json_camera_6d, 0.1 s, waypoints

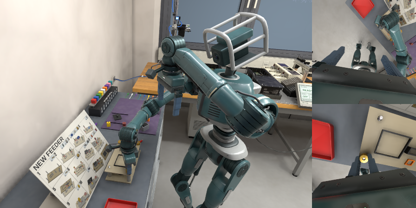R -132 313 949, -5 88 48, -32 -47 82, 23. L 43 1 724, -5 87 48, -41 -46 79, 110. Base. Camera 824, 5 -87 -48
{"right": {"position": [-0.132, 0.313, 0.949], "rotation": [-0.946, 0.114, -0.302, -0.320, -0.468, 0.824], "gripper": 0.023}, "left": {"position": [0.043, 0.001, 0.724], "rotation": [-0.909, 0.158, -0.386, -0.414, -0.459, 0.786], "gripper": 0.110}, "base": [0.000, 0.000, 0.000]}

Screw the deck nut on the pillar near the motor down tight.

{"right": {"position": [-0.132, 0.314, 0.950], "rotation": [-0.945, 0.116, -0.306, -0.323, -0.467, 0.823], "gripper": 0.038}, "left": {"position": [0.043, 0.001, 0.724], "rotation": [-0.909, 0.159, -0.386, -0.414, -0.459, 0.786], "gripper": 0.110}, "base": [0.000, 0.000, 0.000]}
